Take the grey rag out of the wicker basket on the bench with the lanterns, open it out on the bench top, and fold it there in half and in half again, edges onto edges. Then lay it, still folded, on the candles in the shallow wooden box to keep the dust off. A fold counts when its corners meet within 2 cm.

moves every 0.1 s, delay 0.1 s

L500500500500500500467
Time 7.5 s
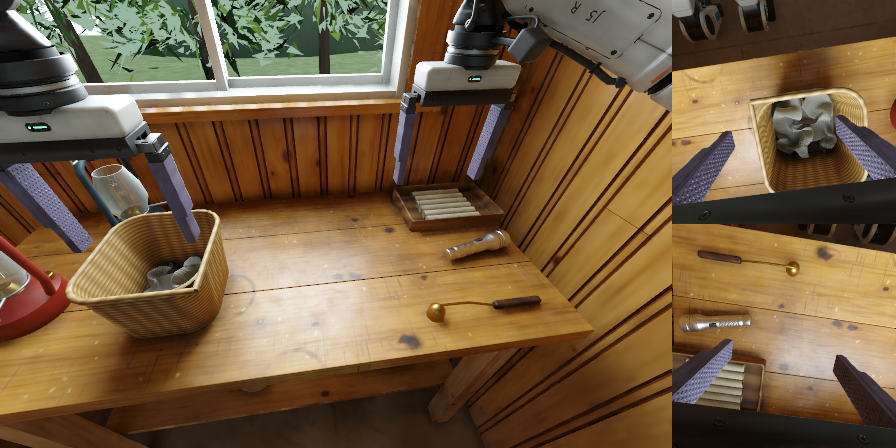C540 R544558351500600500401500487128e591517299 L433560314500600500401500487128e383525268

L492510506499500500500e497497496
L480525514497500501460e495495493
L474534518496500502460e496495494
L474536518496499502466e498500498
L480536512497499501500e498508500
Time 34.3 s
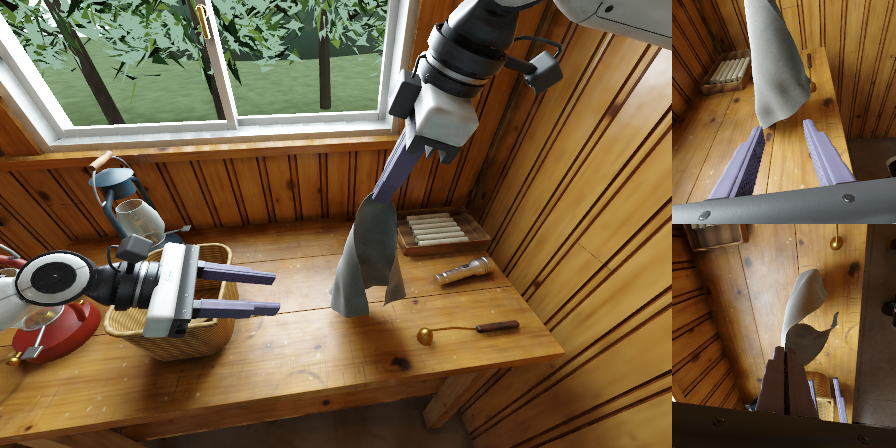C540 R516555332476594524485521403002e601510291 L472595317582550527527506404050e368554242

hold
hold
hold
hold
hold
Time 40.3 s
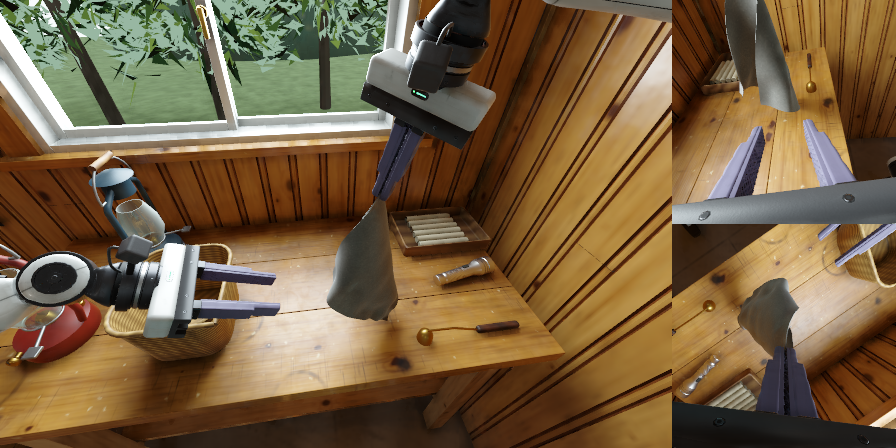C540 R517555335483596520419475553002e596502290 L472596317582550527527506404050e368554242

hold
hold
hold
hold
hold
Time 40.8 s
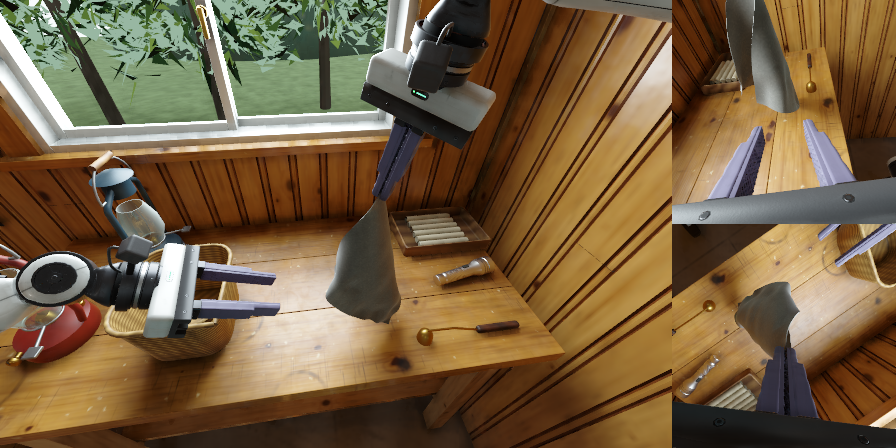C540 R517555335483596520419475553002e596502290 L472596317582550527527506404050e368554242

hold
hold
hold
hold
hold
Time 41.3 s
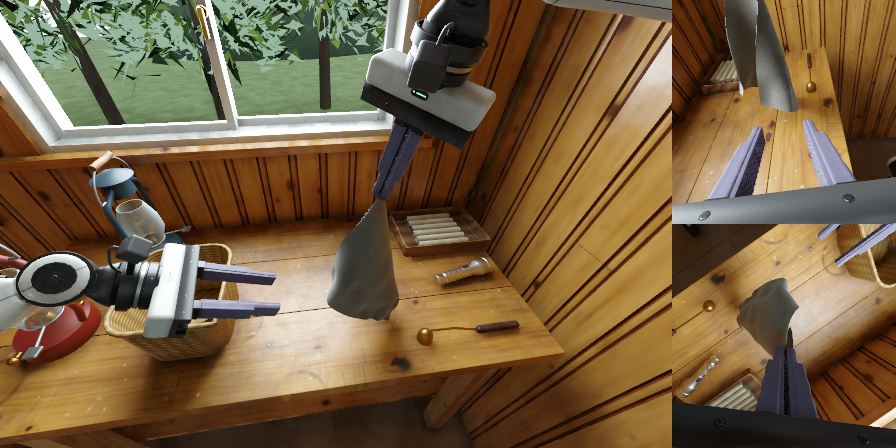C540 R517555335483596520419475553002e596502290 L472596317582550527527506404050e368554242

hold
hold
hold
hold
hold
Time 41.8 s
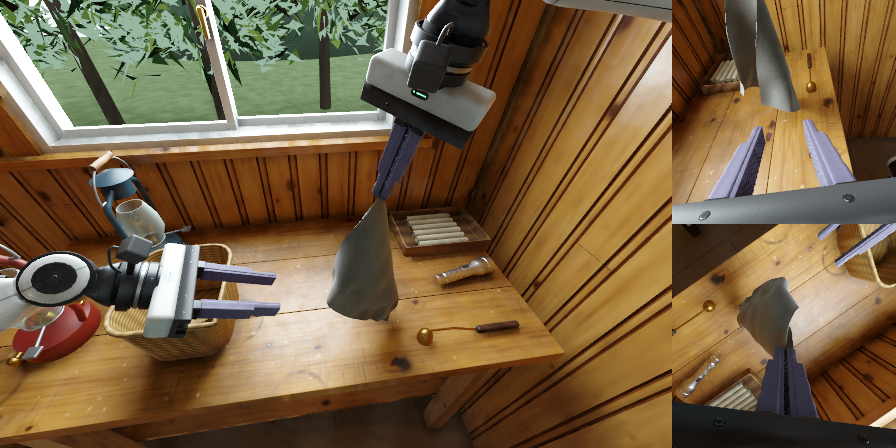C540 R517555335483596520419475553002e596502290 L472596317582550527527506404050e368554242

hold
hold
hold
hold
hold
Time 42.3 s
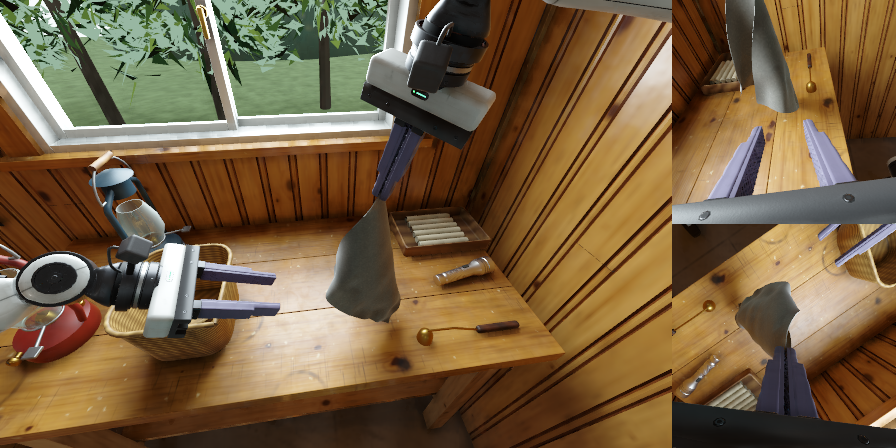C540 R517555335483596520419475553002e596502290 L472596317582550527527506404050e368554242

R508497496e507497493 L511499512500501496496
R515494493501500501500 L522499524500501492492
R517493493 L527499527501501491500
R516494493501500501500 L526498526501501492491e519517525
R513495493 L525498522501501493500e519514523
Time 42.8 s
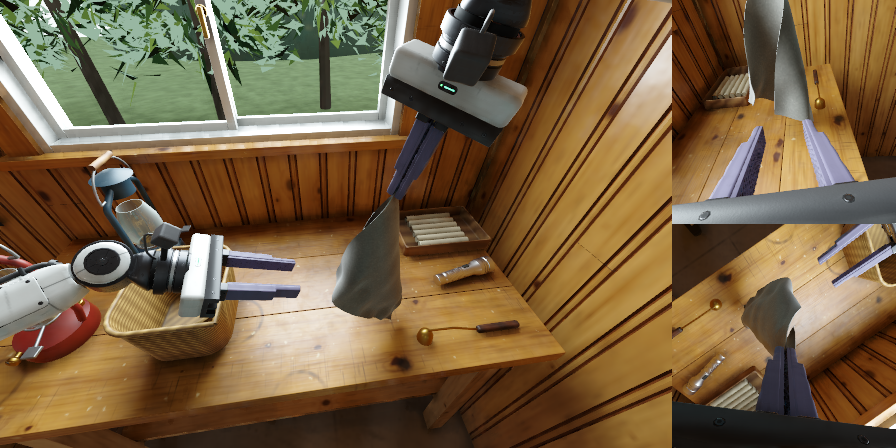C540 R523552332482596522420473553002e601501286 L482595327588541525526504403041e374560251

R511496495 L525499518501501494500e519513521
R509497496500501500500 L526500516500501495500
R508497497 L526500515500501495500
R508497496 L525500514500501495500
R508497496 L525500513500500496497
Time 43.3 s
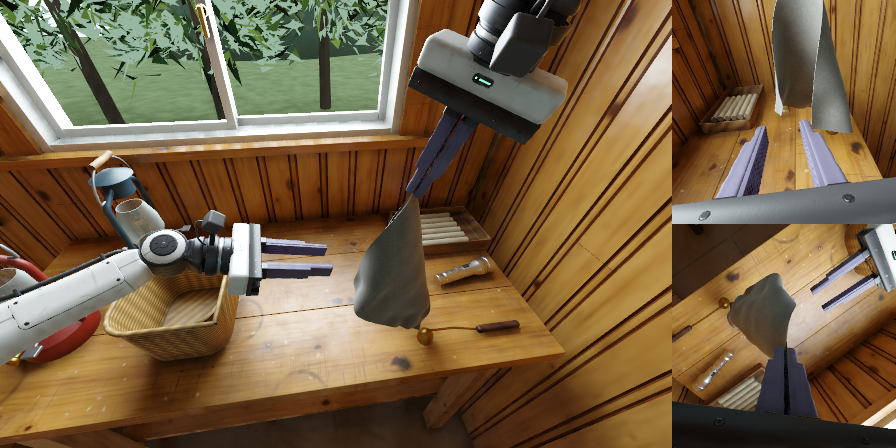C540 R528550329481596523420472553002e606503282 L496594336593530522523501403041e385568263

R507497497501500500500 L526499513501500496500
R507497497 L524500513501501496500
L514500508500501497500
hold
L499500500500499500500
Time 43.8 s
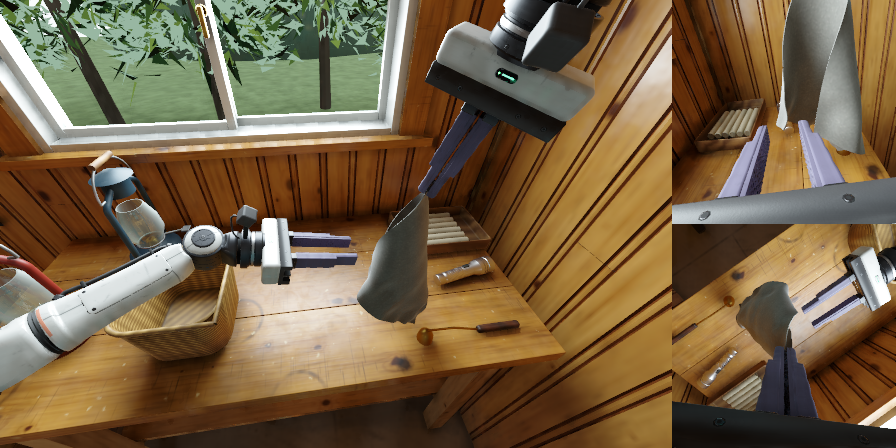C540 R531549328481595524420471553002e609503280 L507594342595524521521500402038e396574270

hold
hold
L500500500
L500500500
hold
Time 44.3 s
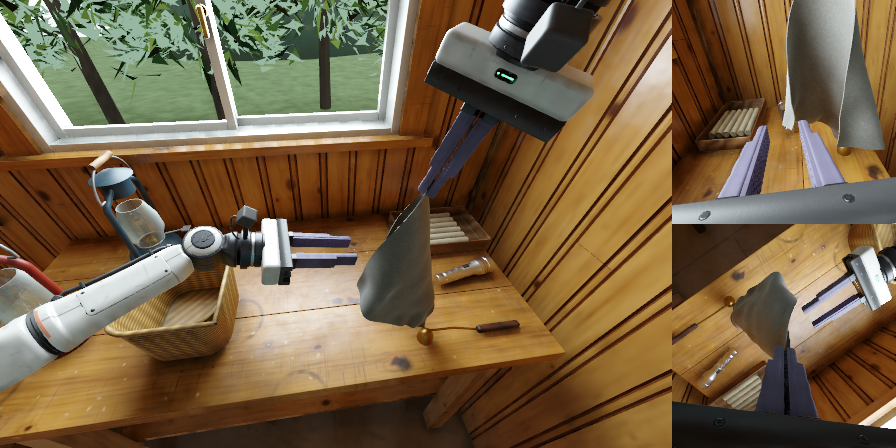C540 R531549328482595523420472553002e609503280 L507594342595524522522500403038e396574269

hold
hold
hold
hold
hold
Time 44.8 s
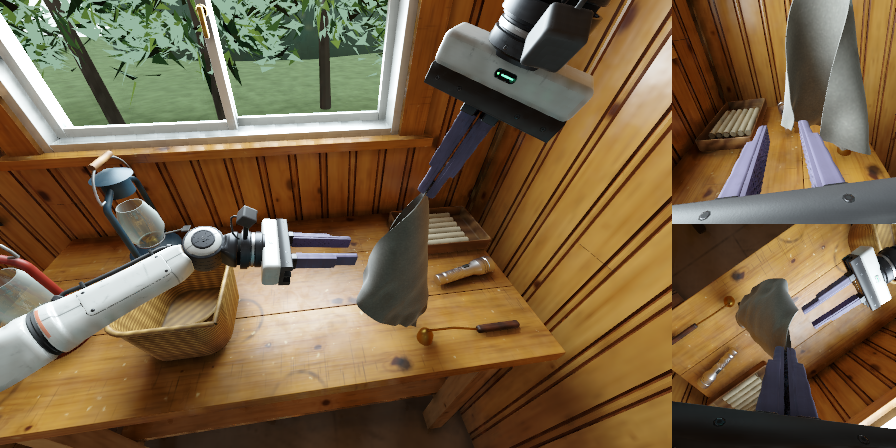C540 R531549328482595523420472553002e609503280 L507594342595524522522500403038e396574269

hold
hold
hold
hold
hold
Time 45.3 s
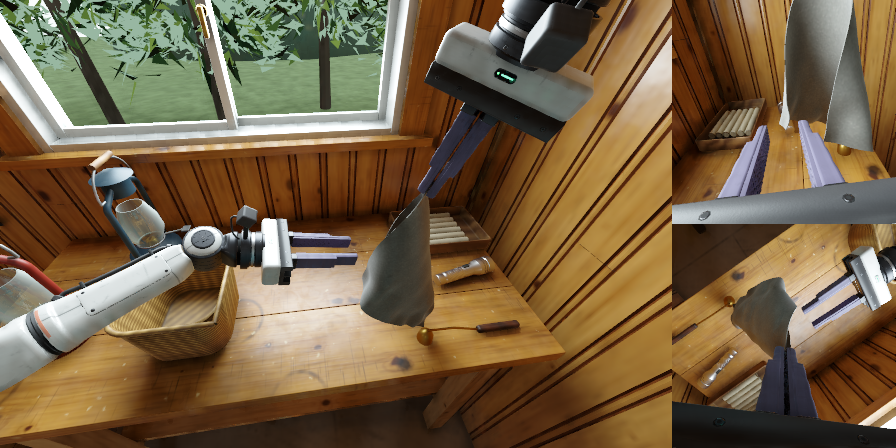C540 R531549328482595523420472553002e609503280 L507594342595524522522500403038e396574269

hold
hold
hold
hold
hold
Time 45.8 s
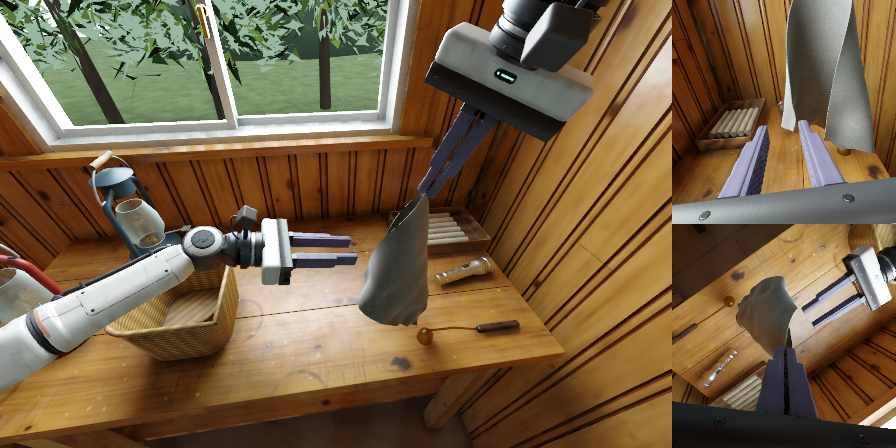C540 R531549328482595523420472553002e609503280 L507594342595524522522500403038e396574269

hold
hold
hold
hold
hold
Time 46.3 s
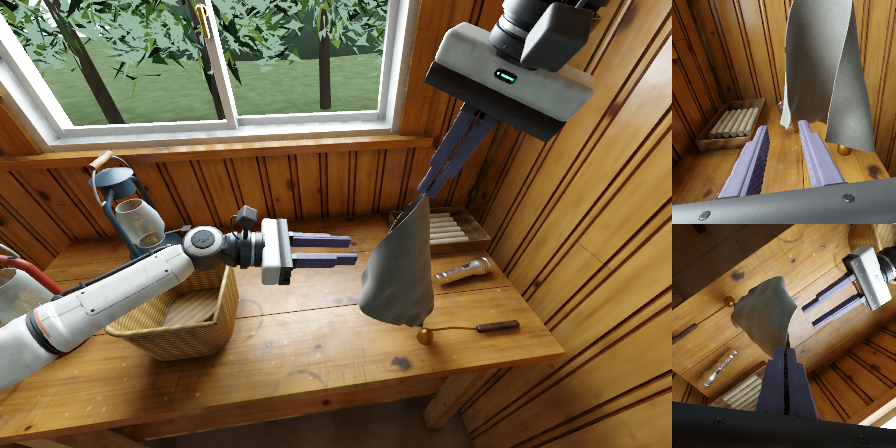C540 R531549328482595523420472553002e609503280 L507594342595524522522500403038e396574269

hold
hold
hold
hold
hold
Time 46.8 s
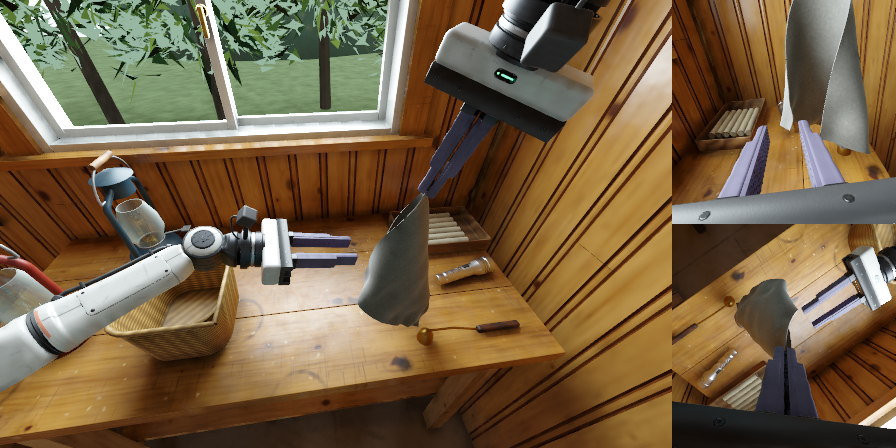C540 R531549328482595523420472553002e609503280 L507594342595524522522500403038e396574269

hold
hold
hold
hold
hold
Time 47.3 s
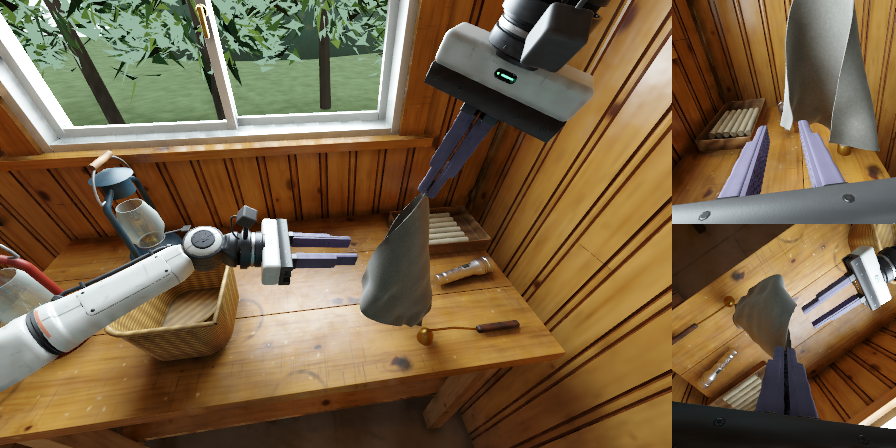C540 R531549328482595523420472553002e609503280 L507594342595524522522500403038e396574269

hold
hold
hold
hold
hold
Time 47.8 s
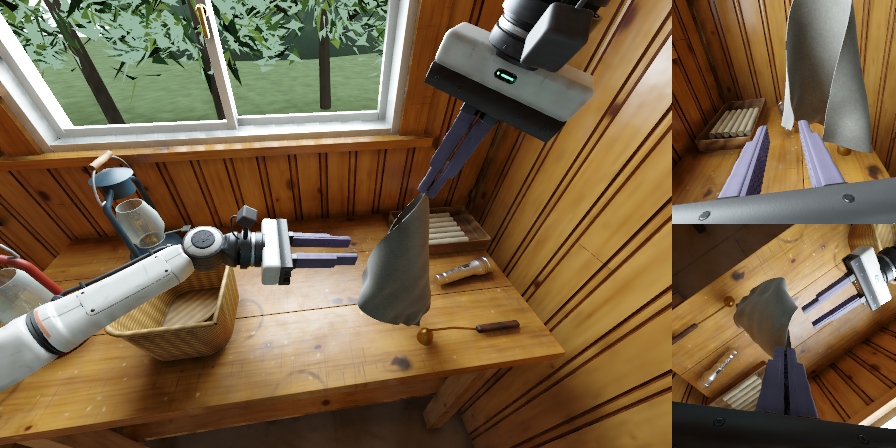C540 R531549328482595523420472553002e609503280 L507594342595524522522500403038e396574269

hold
hold
hold
hold
hold
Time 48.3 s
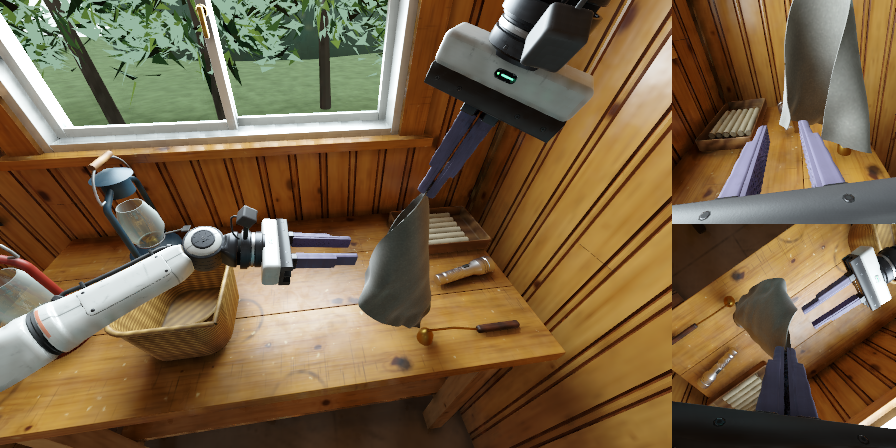C540 R531549328482595523420472553002e609503280 L507594342595524522522500403038e396574269

hold
hold
hold
hold
hold
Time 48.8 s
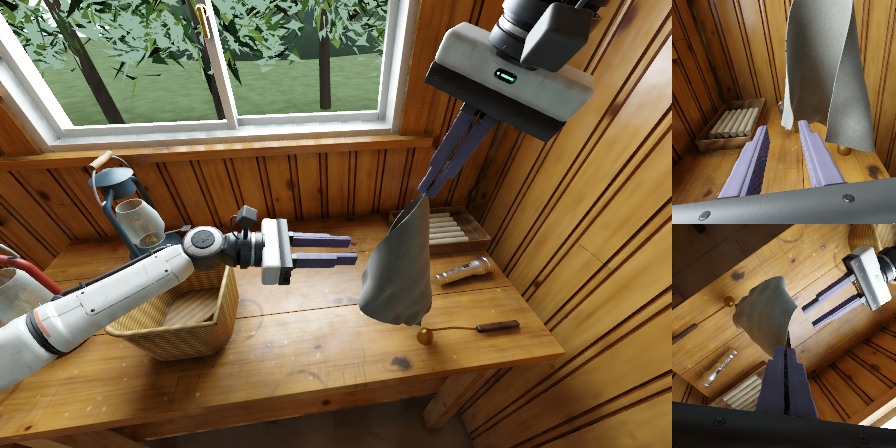C540 R531549328482595523420472553002e609503280 L507594342595524522522500403038e396574269

hold
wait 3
L511507500500497501496
L523514501500495502500
L525513502
R501500500 L521509503500499500506
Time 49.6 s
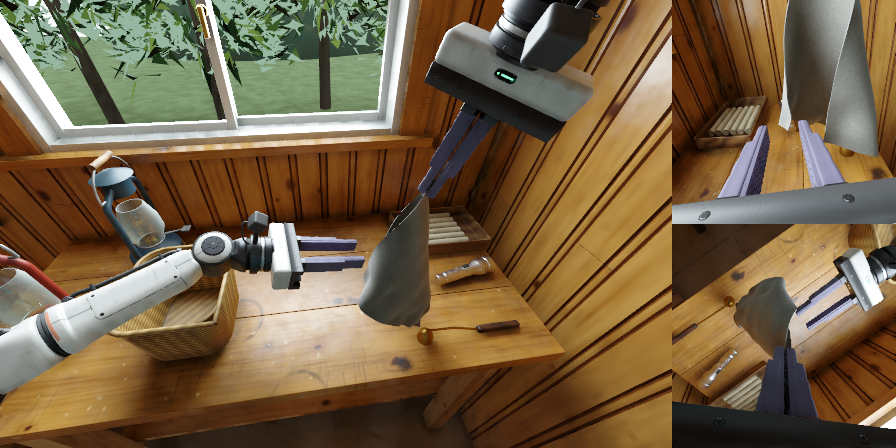C540 R531549328482595523420472553002e609503280 L512597342593526525526500403038e398574271

L518508504
L516505504
L510503503
hold
hold
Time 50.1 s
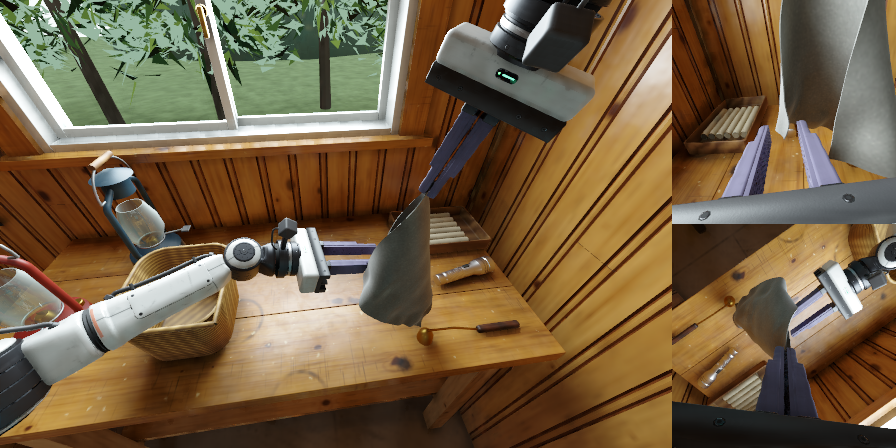C540 R532549328482595523420472553002e609503280 L522601344593526526527500404034e406577274

L500500500500499500489
hold
L500499500
hold
L500500500
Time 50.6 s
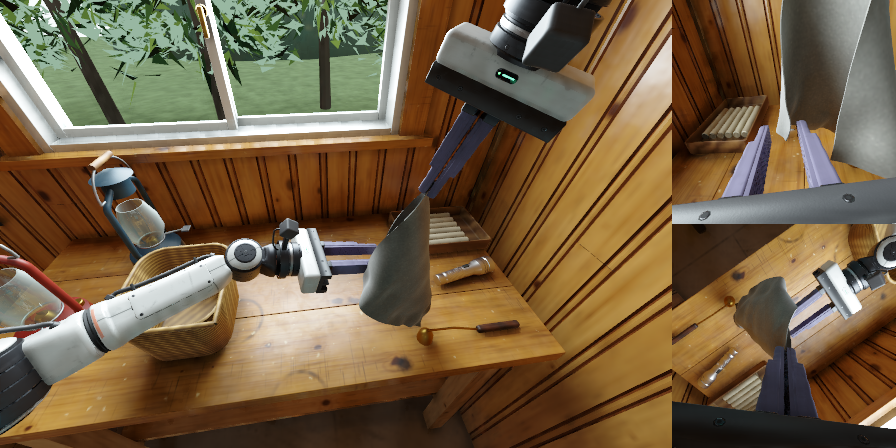C540 R532549328482595523420472553002e609503280 L522601344593526527528500404034e405576274

hold
L500500500500500500488
L501500500
L501499500500500500489
hold
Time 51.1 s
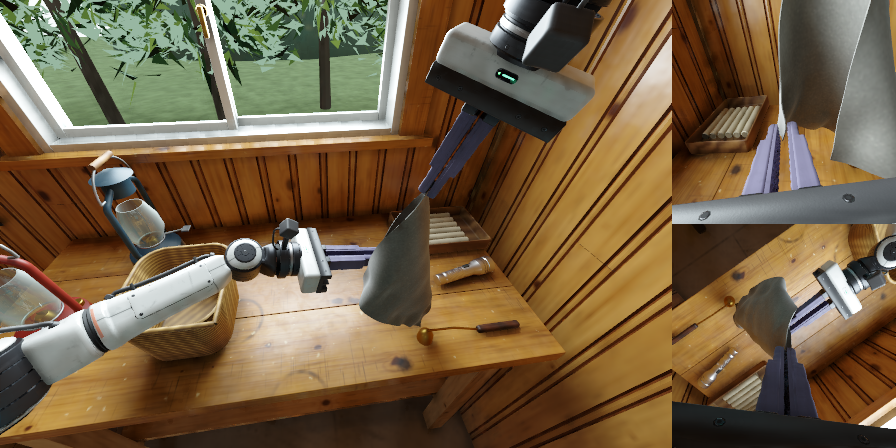C540 R532549328482595523420472553002e609503280 L522601344593526527528500404011e405576274

hold
L500500500
hold
hold
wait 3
R499500505503493499500 L492496503500500504500
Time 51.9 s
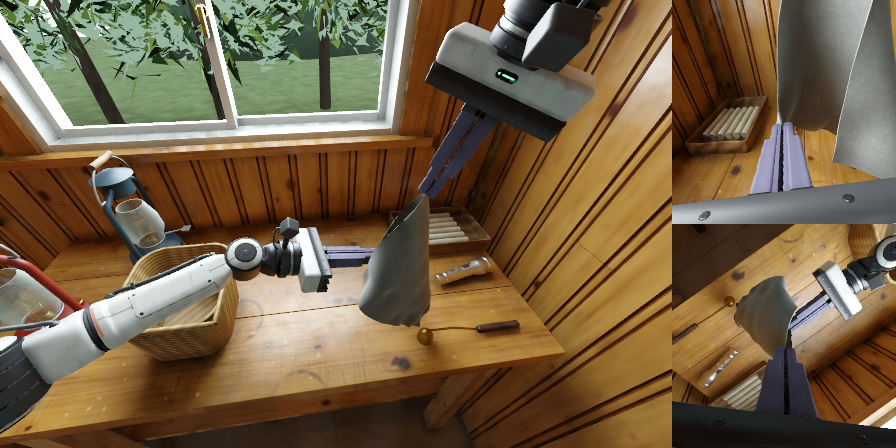C540 R532549328482595523420472553002e609503280 L522601344593526527528500404002e406576274

R499500509507486498500 L484491505501500508500e486469509
R499500511508484498500 L481490505501500510500e484463509
R499500511508484498500 L481491504501499510500
R499500512508483497500 L482490505500499509500
R499500511508483497500 L482490506500500509500
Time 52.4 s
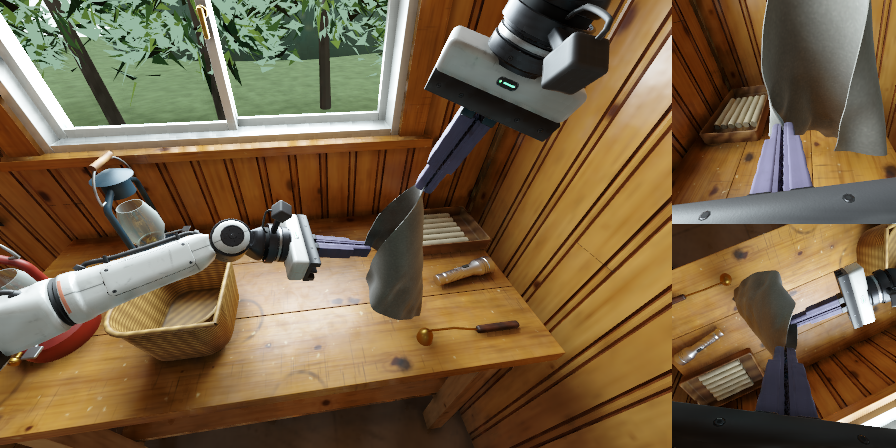C540 R531549332479593529409470530002e611506280 L514597346588537528528505404002e399562278

R499501511508484497500 L482491505501500510500
R499501511508484498500 L482491505501499510500
R498501511508483498500e504504498 L482491505501499510500
R498502512508483497500 L483491505501500509500
R498502511508484497500 L483492505501500509500
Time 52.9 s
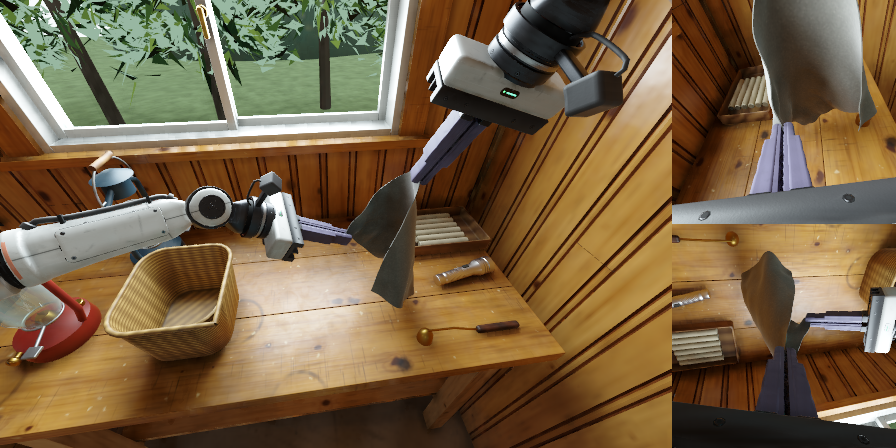C540 R530550339473590535404473494002e612509280 L504592349580552530528512405002e395547279

R498502511508484498500 L482492506501499510500
R498503511508483498500 L483492506501499510500
R498504511508484497500 L484492505501500509500
R497505511508484497500 L484493505501500509500
R496505511508483498500 L483493506501499510500
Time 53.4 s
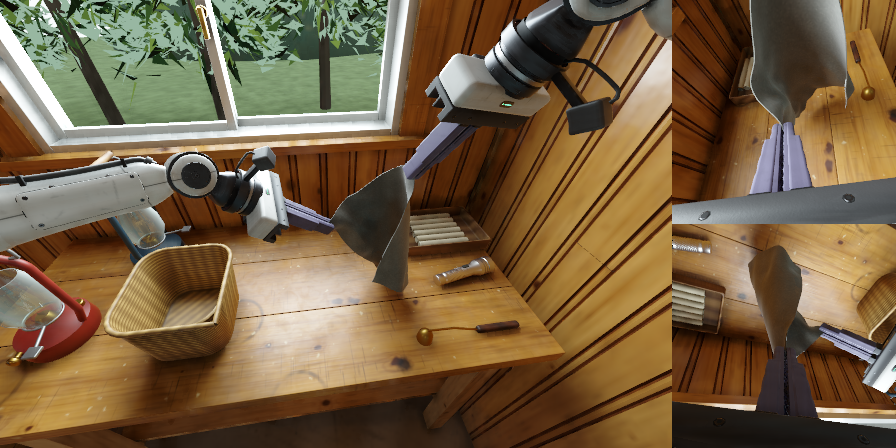C540 R529551345466586539410482461002e614513281 L495587352569565531526518405002e394537279

R496505512508483498500 L484492505501499510500
R496506512508484497500 L485492505501500510500
R496507511508484497500 L485493505500500509500e505482501
R496507511508484498500 L485493505501499509500
R496508512508484498500 L486493505501499510500
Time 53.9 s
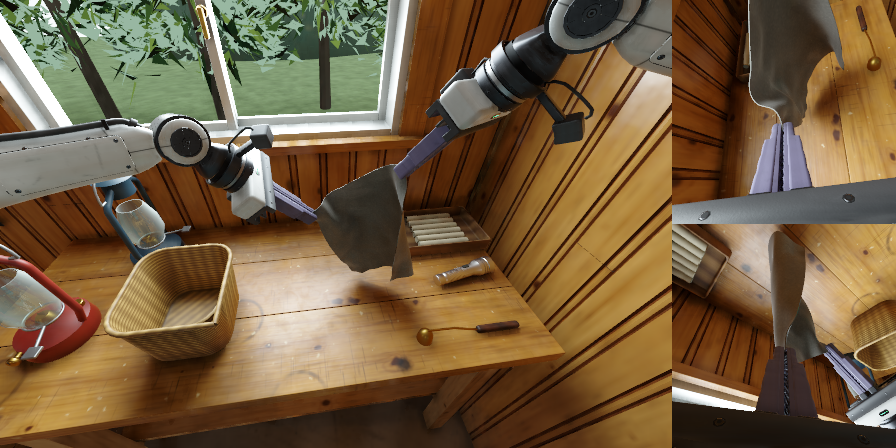C540 R527555351458582539427494432002e615518282 L486583355556576533523524406002e396527279

R495509512508483497500e498506504 L487494504501500510500
R494510511508483497500e496504505 L486494505501500509500
R494510511508484497500 L486494505501499509500
R494510511508484498500 L487494505501499510500
R494511511507483498500 L487494505501499510500
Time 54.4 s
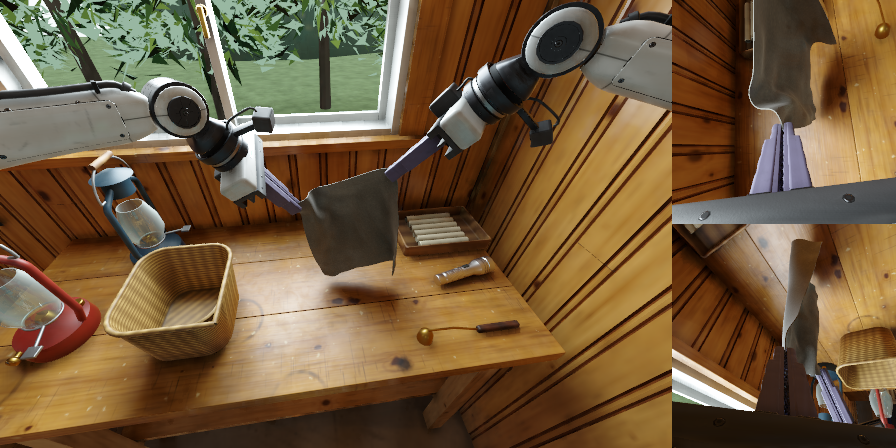C540 R524560358450579536452509413002e613521285 L478579358541584535519530406002e399520280

R494511512508484497500 L487495505501500509500
R493511511508485497500 L488495505501500509500
R493511511508485498500 L488495505501499509500
R493511511507484498500 L490495504501499509500
R493512511507485497500 L490495504501499509500
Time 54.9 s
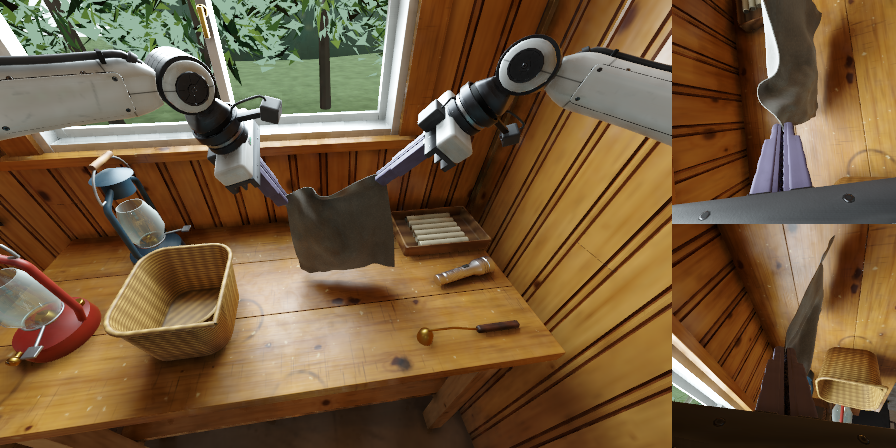C540 R521566364443577530481524405002e610527290 L471576361525590537514534407002e403514281

R492512510508485497500 L489495505501500509500
R492512510508485498500e489505509 L490495505501500509500
R493511510507486498500 L491495504501499508500
R496507506504491499500 L494497502
L497499501500500502500
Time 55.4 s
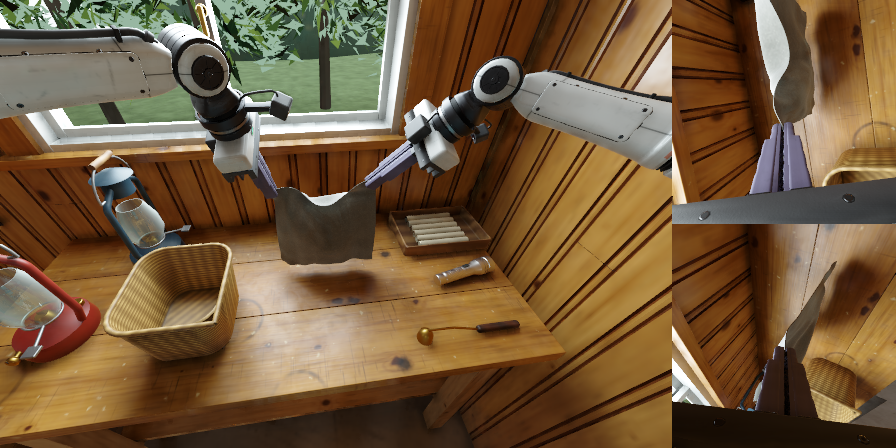C540 R516572370439576523510537408002e603530295 L465573363510592539509538408002e408510281

hold
hold
hold
hold
hold
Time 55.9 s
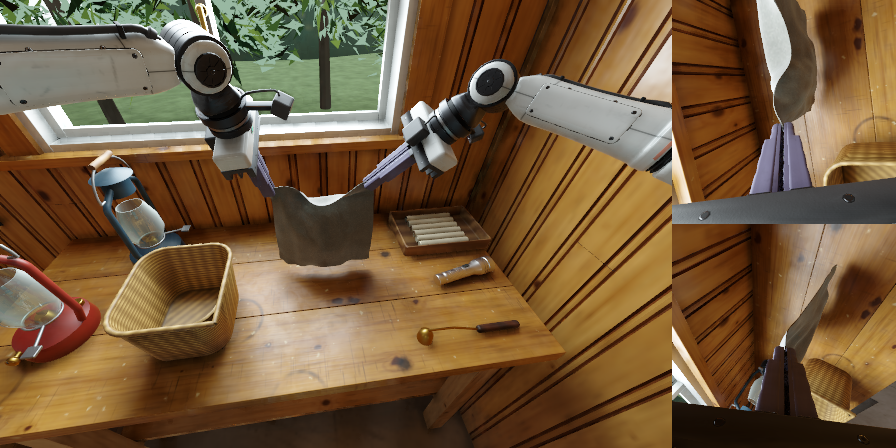C540 R516573370438575522513537408002e603531296 L464573363508592538509538408002e409509282

hold
hold
hold
hold
hold
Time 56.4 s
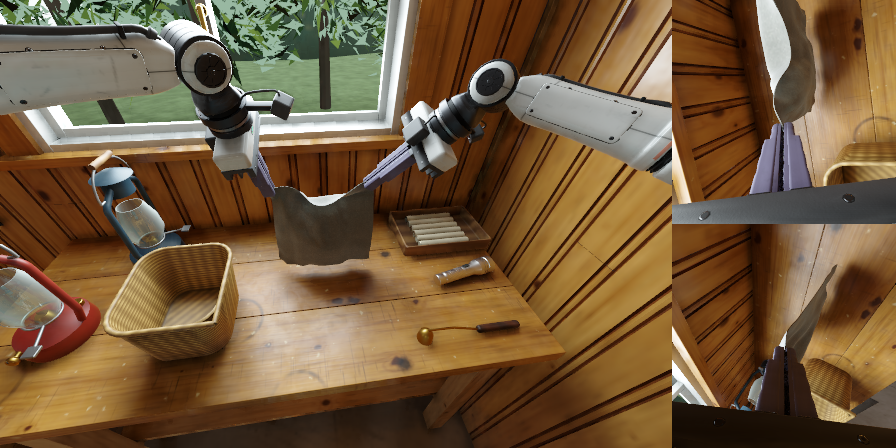C540 R516573370438576522512537408002e603531296 L465573363508592538509538408002e409509282

hold
hold
hold
hold
hold
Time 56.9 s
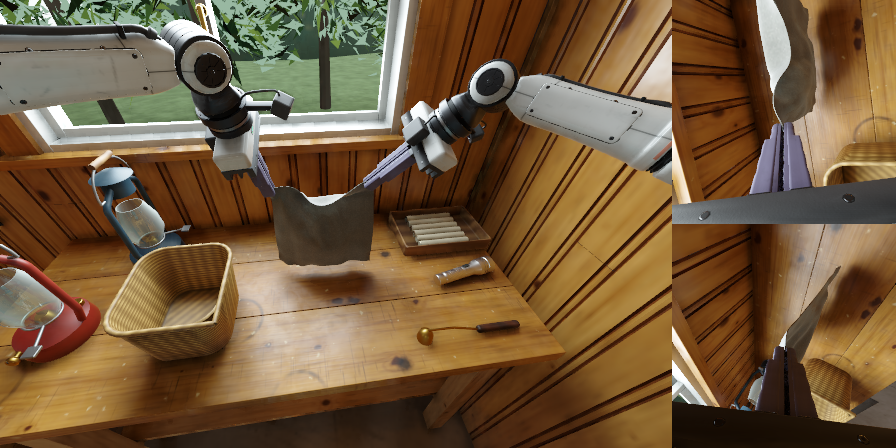C540 R516573370438576522512537408002e603531296 L465573363508592538509538408002e409509282

hold
hold
hold
hold
hold
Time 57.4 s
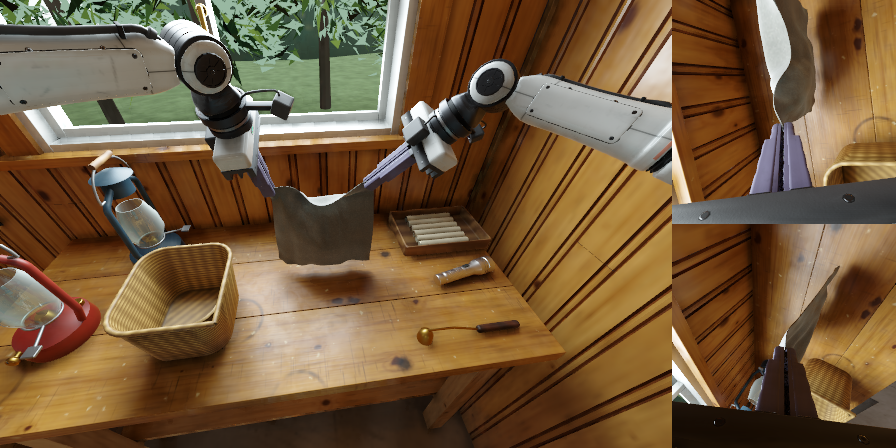C540 R516573370438576522512537408002e603531296 L465573363508592538509538408002e409509282

R502508499501499502500 L494508497501500500500e492499496
R504516497502498504500 L489517494502500500500e486501494
R505522489503498504500 L491521488503500500500
R504524481504499502500 L496524480504501500500
R505525474504500501500 L500526473504501501500
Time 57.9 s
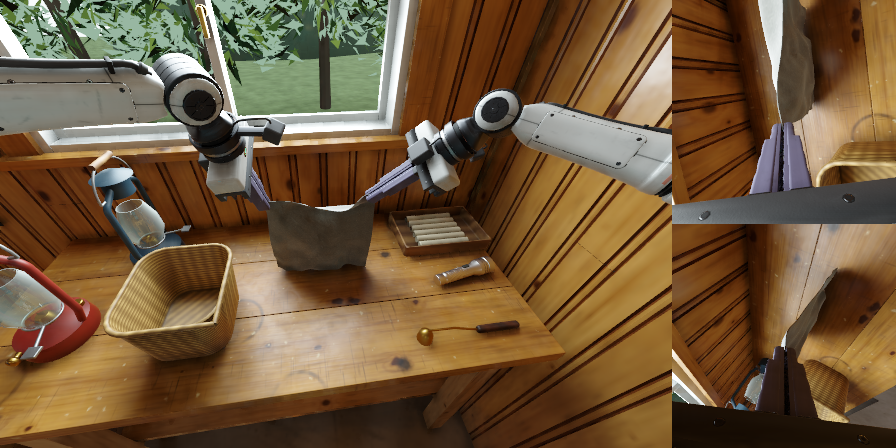C540 R518581367435572524513541410002e607536293 L461581359508590542509541409002e404510279

R505526470503500501500 L502527470504501501500
R505528468502499501500 L504528468503501501500
R504528468502499500500 L504528468502501501500e493502496
R504524472502500500500 L505525472e491513499
R504520476502500500500 L504520476501501500500e483543501
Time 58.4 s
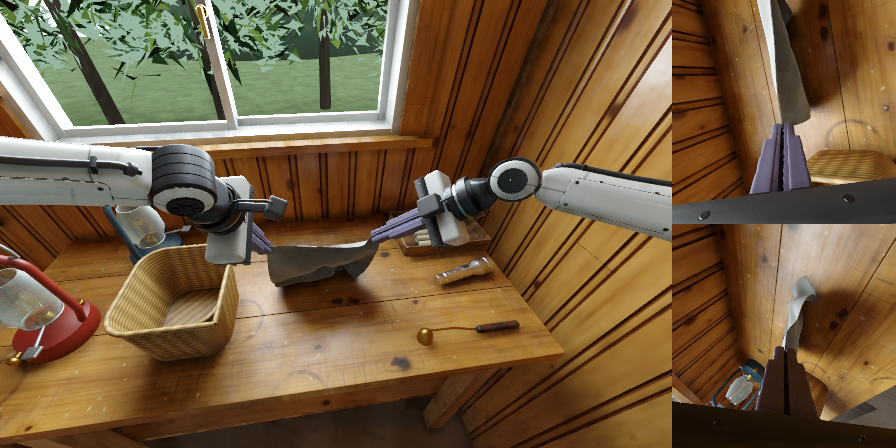C540 R520596350434570528512547412002e619541281 L463596342507587548506547412002e396512275

R503518478 L503519478501501501500e479565500
R503521475501499500500 L502522476502501501500
R504525471502499500500 L503526472503500501500
R505528468 L504527469502501501500e495576487
R504528468 L503529468e499564484
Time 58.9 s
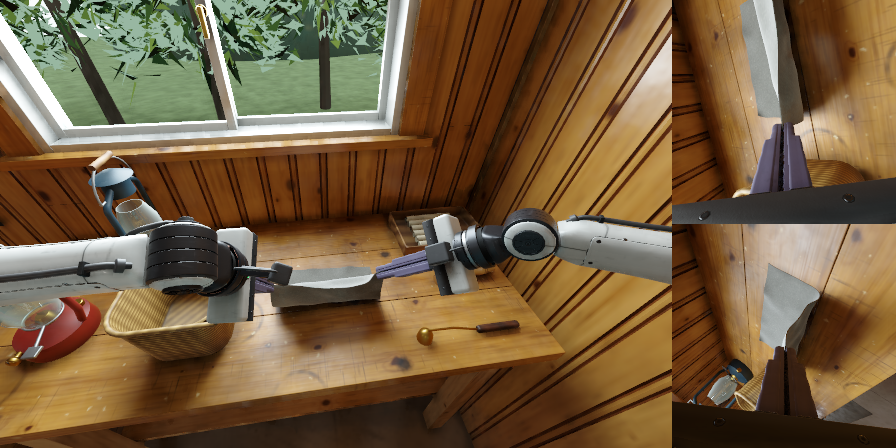C540 R522608336433568530512550414002e625544273 L465608328507586550505550413002e388542274

R504529468500500500500 L504531468501501501500e502549484
R505530467 L505530468e503543482
R505528468 L505529468500501501500e504539481
R504526469 L505528469e504534480
R504524471 L504525471500501501500e504532478
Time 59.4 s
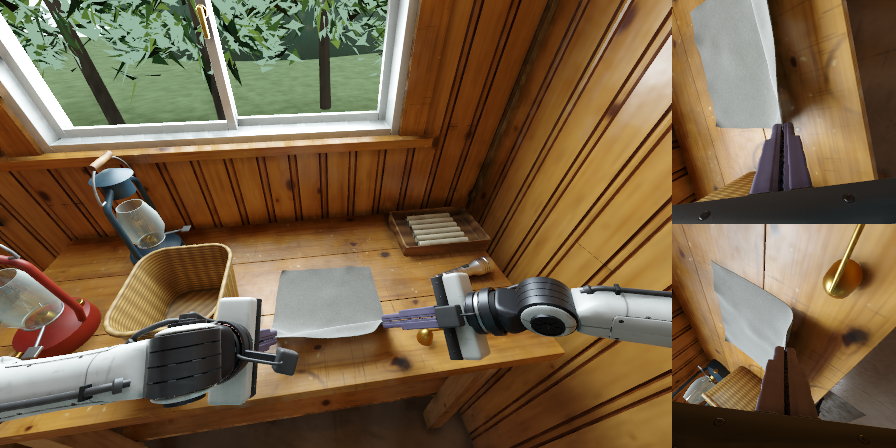C540 R525624318433568530512550414002e629547264 L467625310507586551502551414002e388571264

R504520473 L504520474e504531476
R504517475 L504517477e505527477
R503513478500500500514 L503514480500500500515e504522479
R502508486500500500510 L502508487500500500510e503515484
R502504494500500500522 L500503494500500500522e502509490
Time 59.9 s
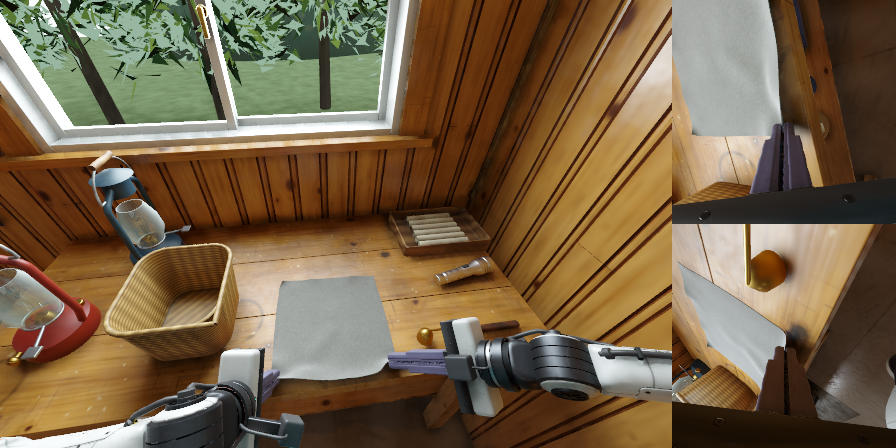C540 R526633304433568530512550414002e631550258 L469635297507586551502551414002e391586252

L500501498e501506493
R502500499500500499521 L499500499500500500509e501505494
R507493495497499498500 L498494491496502501500e501504494
R514486490494499496516 L497488483492503501520e502504495
R512480493495497493500 L498483486490507502500e502498506
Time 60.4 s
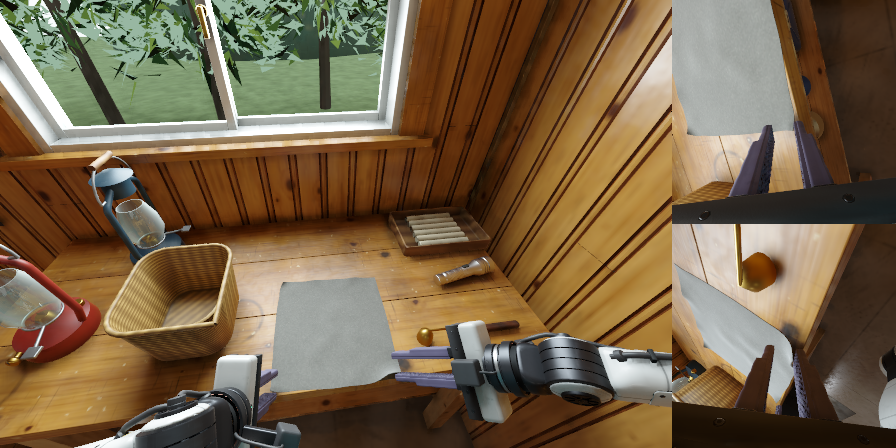C540 R529632302435570528513547413032e632548256 L468633293507588547500547412032e391590247

R506477499498494490505 L499479494490512505505
R501476505499493488500 L500477502491515506500
R499476509500493488504 L501477505491515506504
R498478511501492489500 L503479506493515506500
R497482513501491490500 L504482507495515505500e506481526
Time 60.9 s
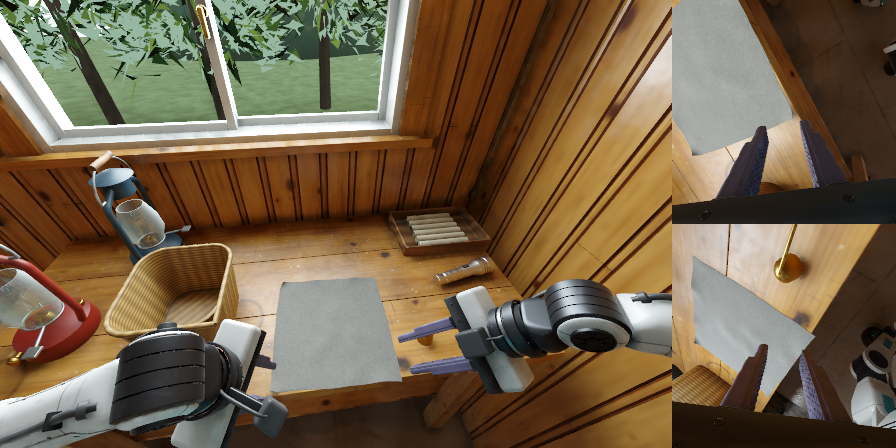C540 R532619303448583519532540414041e632543257 L468621292508595529474530408041e394586257

R496486516502489491500 L504487508496515504500e501476524
R495489517502487492504e487495527 L505490508497515504504e499475521
R495490517502486493500 L506492508499515503500e499476517
R495491518503486493500 L506493508499515503500e499476515
R495492518503486493500 L505493508499515503500e502481513
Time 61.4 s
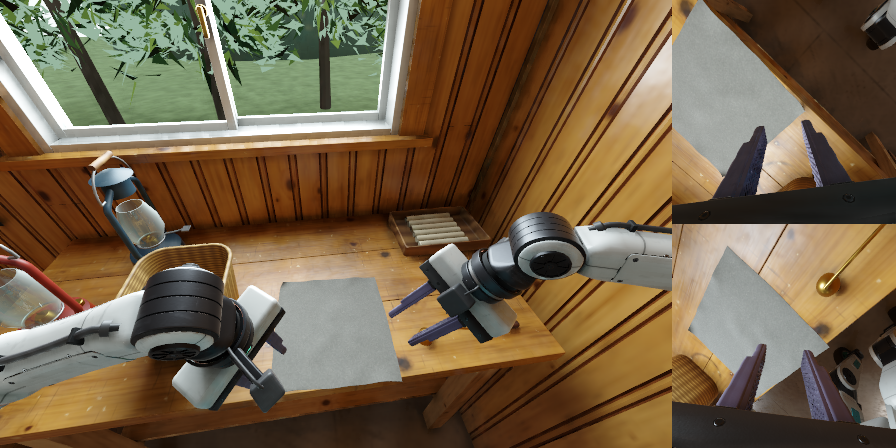C540 R529612312458590511557536426045e626541271 L471615296508597522446522419045e396573269

R495492518503486493503 L506493509499515503503
R495492518503486493500 L506493508498515503500
R495492518503487493500 L506493508498515503500e505486510
R495492518503487493500 L506493508499515503500e504485510
R495492517503487494500 L506493508499515503500e505489509
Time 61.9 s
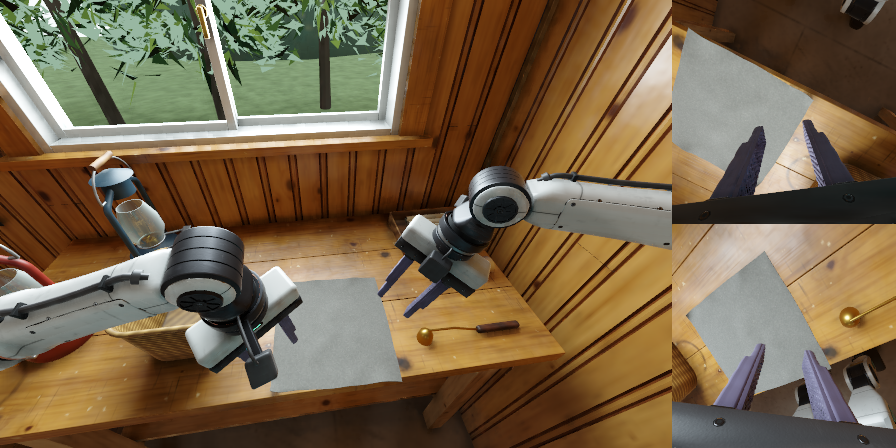C540 R527607322469595506579530447048e616539284 L474611301507598516423516438048e398565276

R497495511501491496500 L504496505499510502500
R499498504501497498505 L502498502500504501505
hold
R500500500500500500500
R500500501500500500497
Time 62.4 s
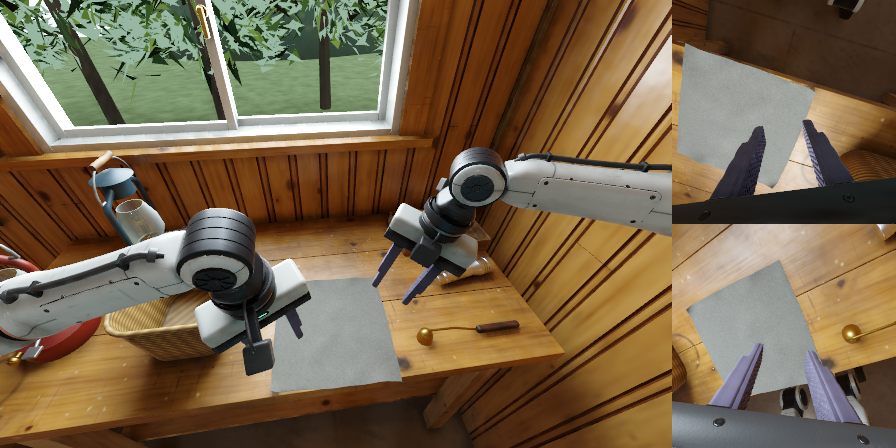C540 R525605326473596505586526456053e611537290 L476609303506599515416513448053e400562279

L499500500500499499497
L500500500
L500500500500500500500
L500500500500500500507
L500500500500500500500
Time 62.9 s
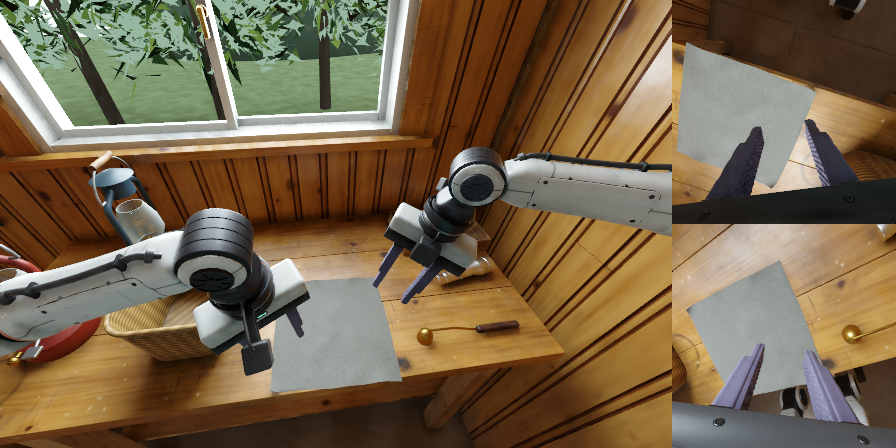C540 R525605326473596505586526456050e611537290 L476609303507599515416514447050e400562278

R496503505500497499500 L504503500500503501500
R485510517501491496500 L512509501498508502500
R475516526501486493500 L518513502497512503500
R472518529502484491500 L520516502497514504500
R472519528503484491500e449502526 L521516502497514504500
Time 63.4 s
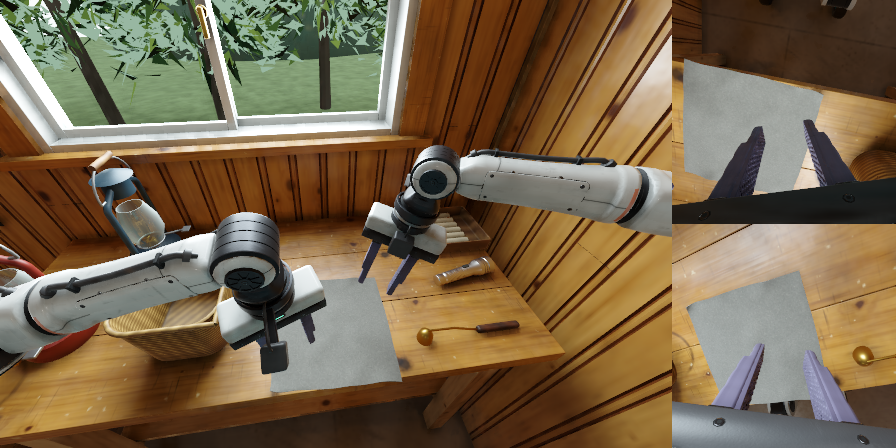C540 R518610334480598502594519470050e601538297 L482614303505599511409509459050e405563281

R473521524502485492500e449504521 L521517502497513503500
R472523520502486493500e453506515 L520519503497512502500
R473526515501487494500 L520522503497512501500
R473528511501488494500 L520524503497511501500
R473530509501489494500 L520525504497510502500
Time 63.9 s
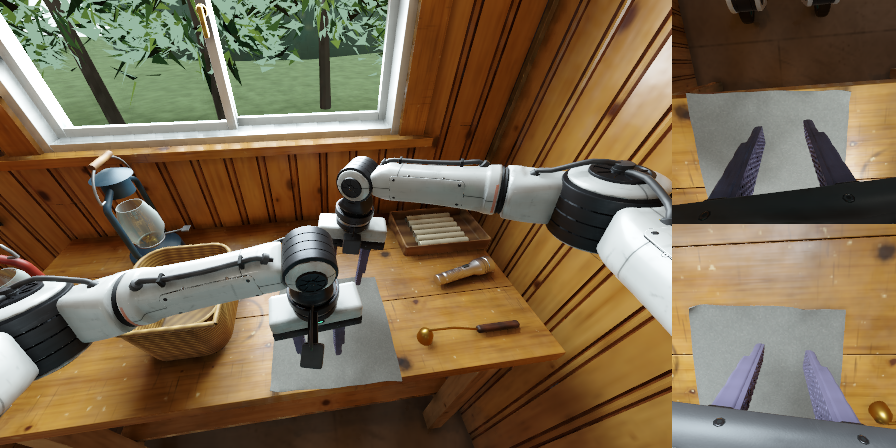C540 R503623345494600500600506498050e573542308 L493624304501600503402502482050e418565285

R477526506501491495500 L517521503497508501500
R488514503501495498500 L509511501499504500500
hold
hold
L499500500500500500500
